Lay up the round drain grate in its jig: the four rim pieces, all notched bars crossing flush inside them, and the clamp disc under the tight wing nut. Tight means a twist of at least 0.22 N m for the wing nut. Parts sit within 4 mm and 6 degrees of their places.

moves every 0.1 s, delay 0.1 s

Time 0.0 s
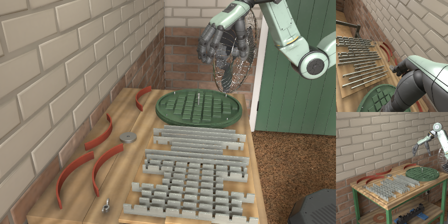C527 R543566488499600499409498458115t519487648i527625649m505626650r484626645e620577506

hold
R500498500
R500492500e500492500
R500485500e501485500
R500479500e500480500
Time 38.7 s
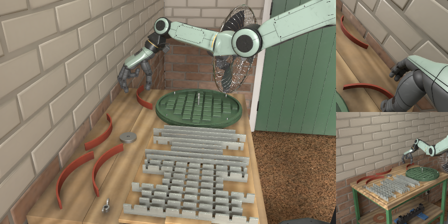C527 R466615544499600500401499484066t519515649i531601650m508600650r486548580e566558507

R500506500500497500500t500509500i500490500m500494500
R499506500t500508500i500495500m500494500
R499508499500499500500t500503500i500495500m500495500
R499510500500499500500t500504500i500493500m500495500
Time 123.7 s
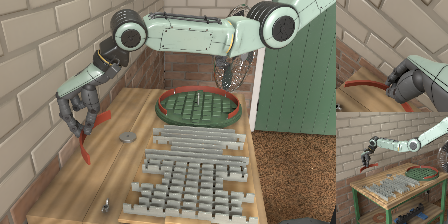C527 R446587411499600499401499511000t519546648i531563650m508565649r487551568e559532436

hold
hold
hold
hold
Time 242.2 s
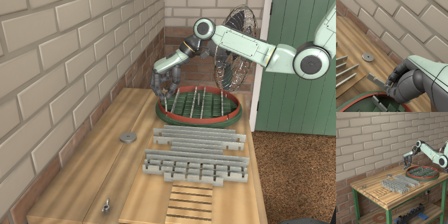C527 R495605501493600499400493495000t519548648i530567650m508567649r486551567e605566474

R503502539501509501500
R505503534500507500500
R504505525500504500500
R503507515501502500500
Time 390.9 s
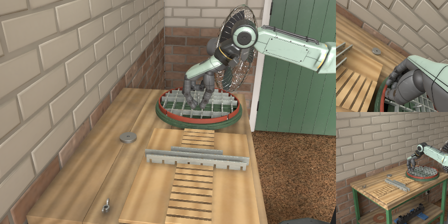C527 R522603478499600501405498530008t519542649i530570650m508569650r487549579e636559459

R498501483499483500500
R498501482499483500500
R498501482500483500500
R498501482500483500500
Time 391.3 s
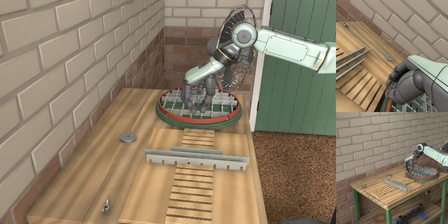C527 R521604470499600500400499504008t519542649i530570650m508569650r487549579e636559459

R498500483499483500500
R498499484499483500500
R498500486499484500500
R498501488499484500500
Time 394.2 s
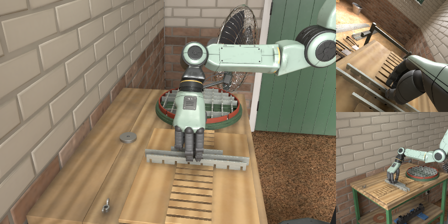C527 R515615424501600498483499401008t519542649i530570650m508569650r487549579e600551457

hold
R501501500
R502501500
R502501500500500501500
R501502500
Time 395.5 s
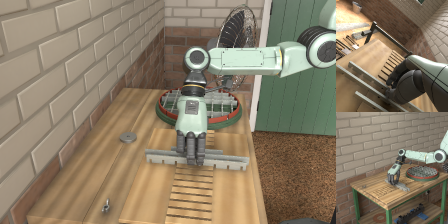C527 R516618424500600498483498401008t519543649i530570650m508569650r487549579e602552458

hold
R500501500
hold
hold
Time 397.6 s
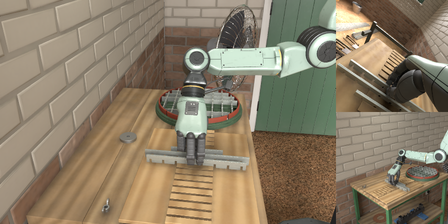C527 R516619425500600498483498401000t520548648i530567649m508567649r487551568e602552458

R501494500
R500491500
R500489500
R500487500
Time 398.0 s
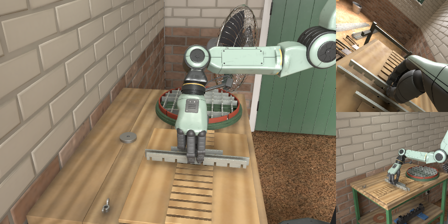C527 R516617425500600498483498401000t520548648i530567649m508567649r487551567e602552458

R501486502
R501484507
R501483514
R500487528498500500500
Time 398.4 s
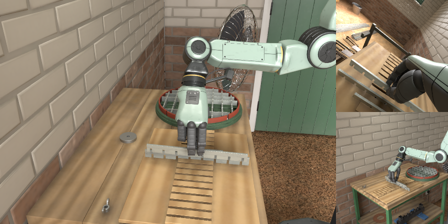C527 R516612425500600499483498401000t520548648i530567649m508567649r487551567e603552458

R501493540497499500500
R502497546497499500500
R504498546498500500500
R504499545498500500500
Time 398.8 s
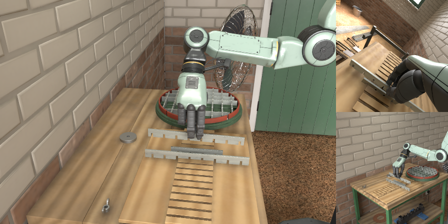C527 R516607439499600495484495401000t520548648i530567649m508567649r487551567e603552463

R504499543498499500500
R505499543
R506498543499500500500
R505498542
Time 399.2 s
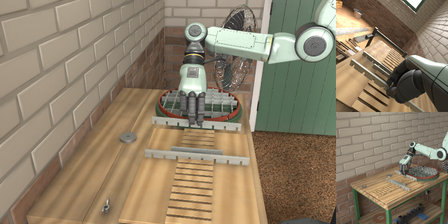C527 R518607459498600491485491402000t520548648i530567649m508567649r487551567e602551470

R504498542499500499500
R504498543
R503498544500500500500
R504499544
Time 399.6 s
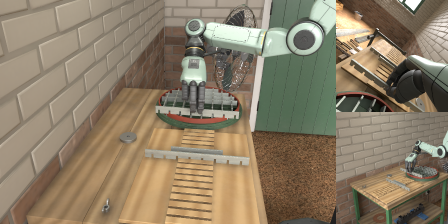C527 R521606480499599489484489402000t520548648i530567649m508567649r487551567e599548479

R504500543500500500500t501518493r500501500
R504501539
R503501534500500500500
R503503526
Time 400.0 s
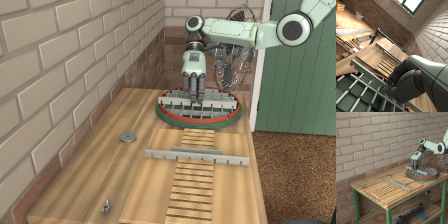C527 R523607499498599488484487402000t520548648i530567649m508567649r487551567e595544488

R503505518
R503507509
R502507502
R501504500
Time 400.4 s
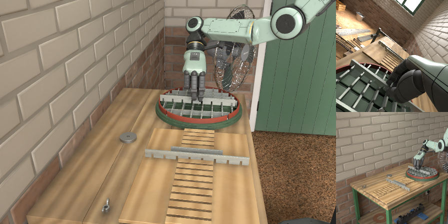C527 R524609507498599487485487402000t520548648i530567649m508567649r487552567e593541494

hold
hold
R501500500
R501500500500499500500
R501501500
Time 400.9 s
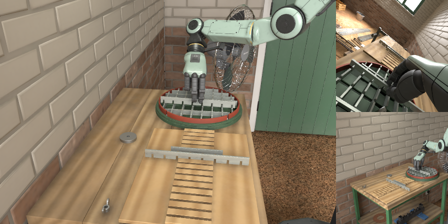C527 R524611507498599488484488402000t520548648i530567649m508567649r487552567e593541493

R500501500500499500500
R500501500500499500500
R500500500500499500500
hold
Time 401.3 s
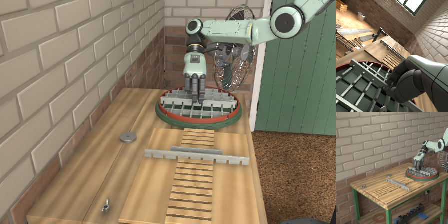C527 R525612507498599488486488402000t520548648i530567649m508567649r487552567e592540494

hold
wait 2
Rt501517493i498490496
hold
R501498500
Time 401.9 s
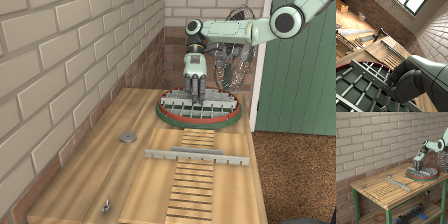C527 R525612507498599488487488402000t520548648i530567649m508567649r487552567e592540494

hold
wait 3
R501499500
hold
R501501500
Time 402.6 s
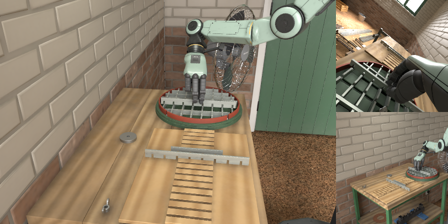C527 R525611507498599488487488402000t520548648i530567649m508566649r487552567e593541494

R500502500
R500503500
R499503500
R499503500
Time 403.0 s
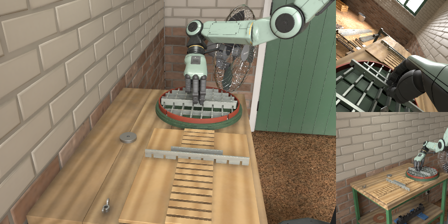C527 R525613507499599488487488402000t520548648i530567649m508566649r487552567e592540494

R500502500
R501502500
hold
R500500499
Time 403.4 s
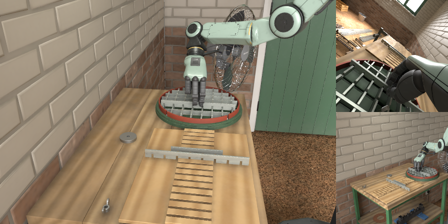C527 R525614507499599488487488402000t520548648i530567649m508566649r487552567e592540494

hold
hold
hold
Rt500509497i499495498m500495497
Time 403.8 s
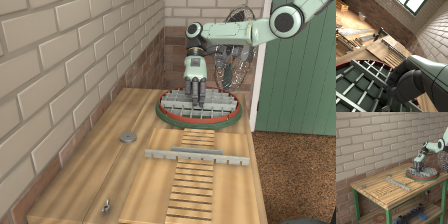C527 R525614507499599488487488402000t520548648i530567649m508566649r487552567e592540494

Rt500501500i500499500m500499500
Rt500499500i500501500m500501500
hold
Ri500501500
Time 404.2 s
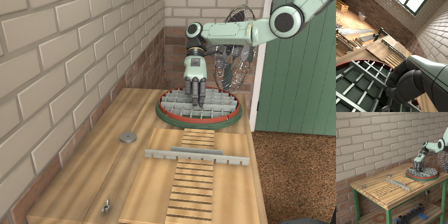C527 R525614507498599488487488402003t519546648i530568649m508567649r487552567e592540494

Rt500498500m500502500r500498504
Rt500497501r500499506
Rt500497501m500502501r500499506
Ri500501501r500499507
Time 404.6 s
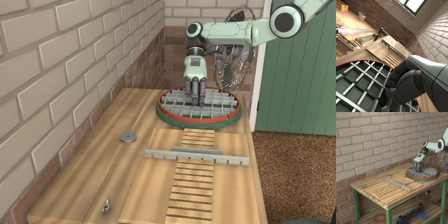C527 R525614507498599488487488402005t519544648i530568649m508569649r487550572e592540494

R500498499t500499500r500499506
R500493498501499500500t500499500r500499504
R499487494503499500500
R498484486504500499500
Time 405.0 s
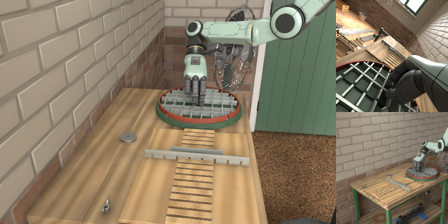C527 R525612506499599489487489401008t519543649i530569650m508570650r487549579e592541493

R497486475503501499500r500500501
R494491465503501499500
R492494458502501499500
R491495455502501500500
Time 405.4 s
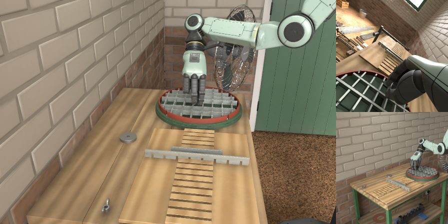C527 R523607494500600495486495401008t519543649i530569650m508570650r487549580e596545486

R491496456501501500500
R492497457500501500500
R492498457500501500500
R492499457500501500500
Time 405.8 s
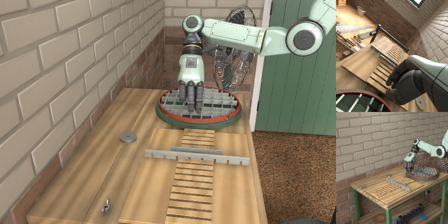C527 R519605475500600497484497401008t519543649i530569650m508570650r487549580e598549476

R493500457500501500500
R493501457
R493502458500500501500
R493503457
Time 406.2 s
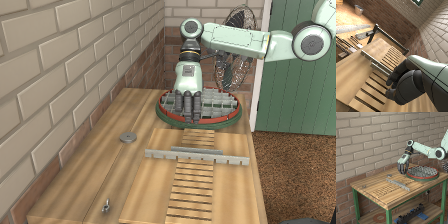C527 R515605456501600498483498401008t519543649i530569650m508570650r487549580e599550469

R494503459500500500500
R494502464
R495501470
R496502476
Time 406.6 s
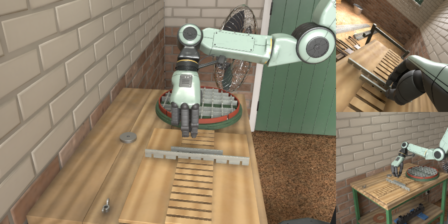C527 R513606440501600499484499401008t519543649i530569650m508570650r487549580e598550463

R497503482
R498502487
R499501492
hold
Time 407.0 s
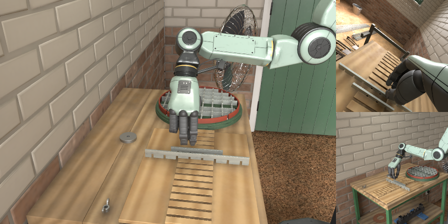C527 R511607431501600499484499401008t519543649i530569650m508570650r487549580e597550460

hold
hold
R500502500
R500508500e501509500
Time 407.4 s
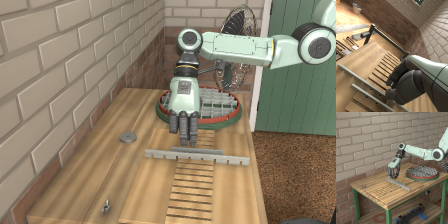C527 R511607431500600498484498401008t519543649i530569650m508570650r487549580e597550460

R500515500e501518500
R500518500e501520500
R499514500e500515500
R499507500
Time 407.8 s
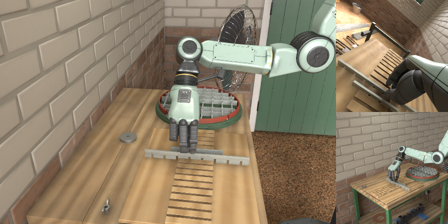C527 R511614431500600498483498401008t519543649i530569650m508570650r487549580e597556460

hold
hold
hold
hold
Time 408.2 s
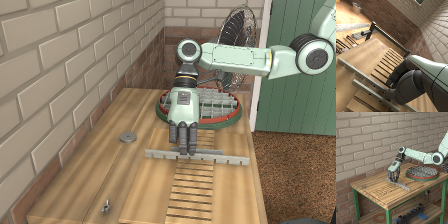C527 R511615431500600498484498401008t519543649i530569650m508570650r487549580e597557460

hold
R501501500
R501502501
R502503501
R502504501500500501500
R501504500
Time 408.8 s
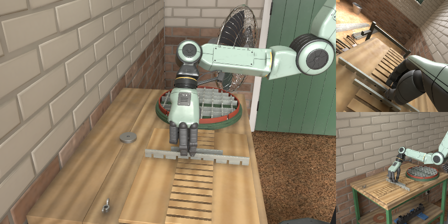C527 R512616431501600498484498401008t519543649i530569650m508570650r487549580e597558460

R501504499
R501505499
R500505500
R499504501
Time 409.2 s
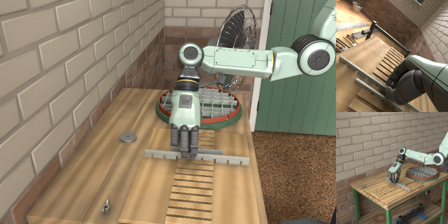C527 R512617431500600498484498401008t519543649i530569650m508570650r487549580e598558460

R500502501
R500502500
R500502500
hold
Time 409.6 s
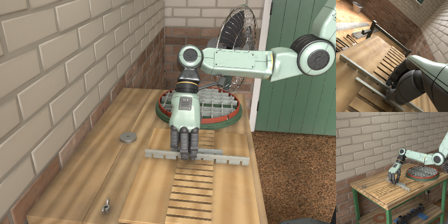C527 R512619431500600498484498401008t519543649i530569650m508570650r487549580e598558460

hold
R501500501t500501500i500498500m500498500
Rt501504499i500497499m500498499r500500499
R500501501t501513496i499493497m500494497r500500497
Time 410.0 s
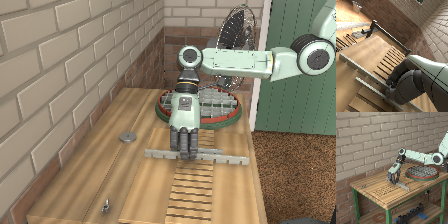C527 R512619431500600498484498401007t519543649i530569650m508569650r487549580e598558460

Rt502523492i498488496m499490495r500500496
Rt503527489i498486495m499487494r500500496
Rt503525489i498486494r500500497
Rt503525489i497485494m499487494r500500497
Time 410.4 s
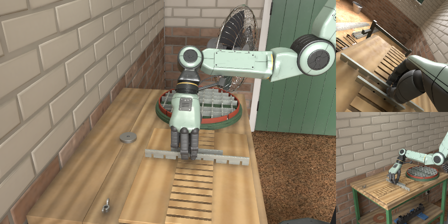C527 R512620432500600498484498401000t520548648i530566650m508567649r487549576e598558460

Rr500500497
Rr500501497
Rr500501497
hold
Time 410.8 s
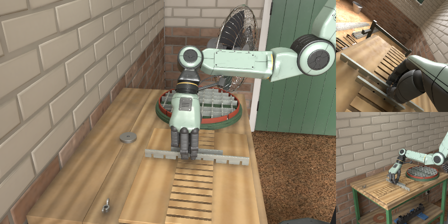C527 R512620432500600498484498401000t520548648i530566650m508566649r487549572e598558460

Rr500501497
hold
hold
R500499501r500501499
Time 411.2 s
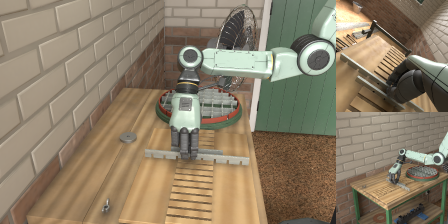C527 R512620432500600498484498401000t520548648i530566650m507566649r487550569e598558460

R500497501
R500494501
R499491500
R499488500
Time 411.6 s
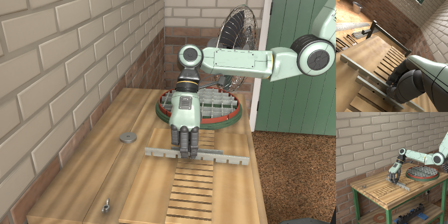C527 R512618432500600498484498401000t520548648i530566650m507566649r487551567e598558460

R500485500
R501485502
R502482507
R503480514
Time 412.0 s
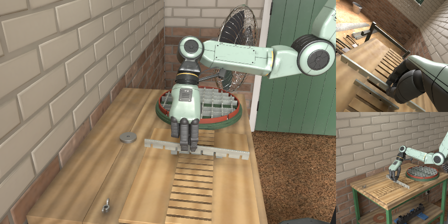C527 R512613432499600498484498401000t520548648i530566650m507566649r487551567e598558460

R504484526499500498500
R505489538497500498500
R505492544496499498500
R505494545497499498500
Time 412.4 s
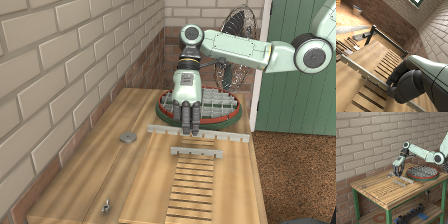C527 R514606443500600496483496401000t520548648i530566650m507566649r487551567e599558464

R505496545498499498500
R504497546498500498500
R502499546498500498500
R501500548498499498500
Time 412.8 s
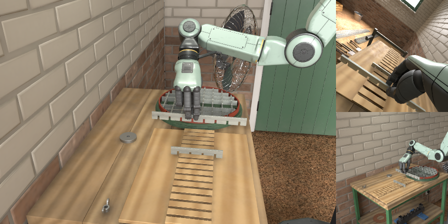C527 R516605463502600491484492402000t520548648i530566650m507566649r487551567e597556472

R502500548
R503499547499500499500
R505500545
R507501544500500499500
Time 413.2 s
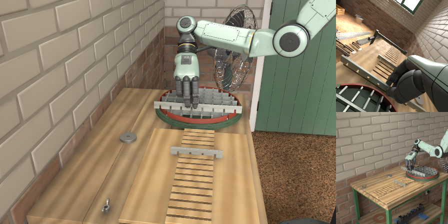C527 R517605486504599488485488402000t520548648i530566650m507566649r487551567e592552482

R506502545500500499500
R504502546
R503502542500500499500
R502502535
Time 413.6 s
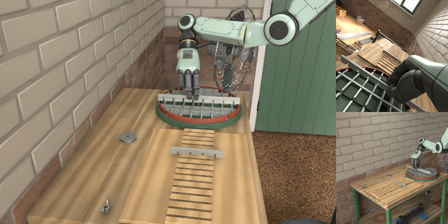C527 R520606506505599487484488402000t520548648i530566650m507566649r487551567e588545493

R502504525
R502506516
R502508509
R501507503
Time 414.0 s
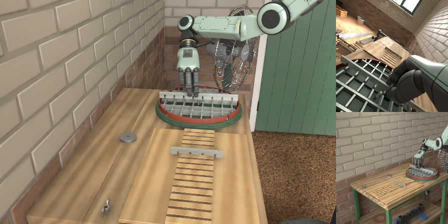C527 R521609516505599486484487402000t520548648i530566650m507566649r487551567e584539502

R500504501
hold
hold
hold
R500500499
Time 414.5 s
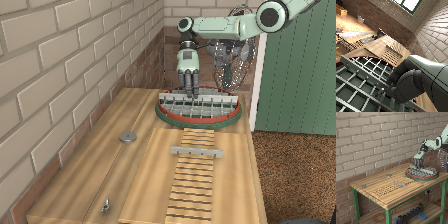C527 R521611517505599487484488402000t520548648i530566650m507566649r487551567e584538503

hold
R501500499
R501499499501500501500
hold
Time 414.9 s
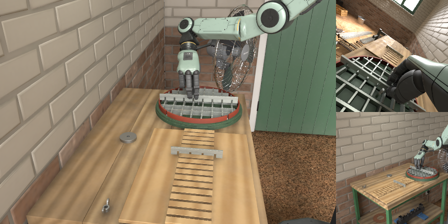C527 R521611516505599487484488402000t520548648i530566650m507566649r487551567e584538502

R500500499
hold
R501500500t502525489i497484493m500489495
hold
